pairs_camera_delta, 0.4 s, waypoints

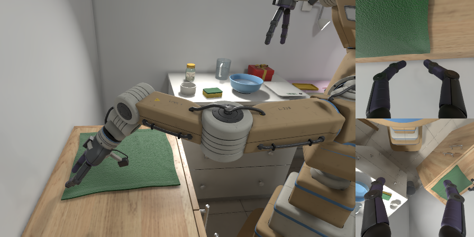R 324 -259 773, -12 91 40, -64 24 -73, 126, tips 0 -74 146, 0 74 147. L -284 155 637, -69 66 29, 10 48 -87, 38, tips 0 28 146, 0 -27 146. Camera 1304, 5 -88 -48

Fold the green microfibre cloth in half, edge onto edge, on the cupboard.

R: position x=+0 y=+0 z=+0 | L: position x=-9 y=+29 z=+9 rotation rx=-0.1 ry=+0.7 rz=+0.4 grip=+1 index index_x=+0 index_y=-1 index_z=+0
